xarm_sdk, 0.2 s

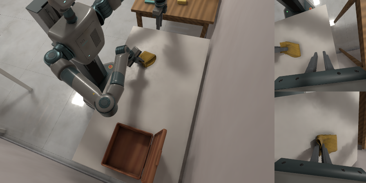R 425 116 22, 14 45 -88, 28 84 47, 10. L 434 369 134, 1 -7 -100, -9 99 -7, 24. Base. Camera 858 -447 1042, -30 31 -90, 85 51 -11
right.set_servo_cartesian([424.9, 115.9, 22.2, 152.0, -0.1, 161.9])
right.set_gripper_position(65)
left.set_servo_cartesian([433.8, 369.0, 134.2, -176.2, 0.0, -175.0])
left.set_gripper_position(159)
base.move(0.0, 0.0, 0.0)

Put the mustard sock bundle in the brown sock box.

right.set_servo_cartesian([425.2, 116.2, 21.0, 152.1, -0.2, 161.8])
right.set_gripper_position(32)
left.set_servo_cartesian([434.0, 369.1, 134.0, -176.2, 0.0, -175.0])
base.move(0.0, 0.1, 0.0)
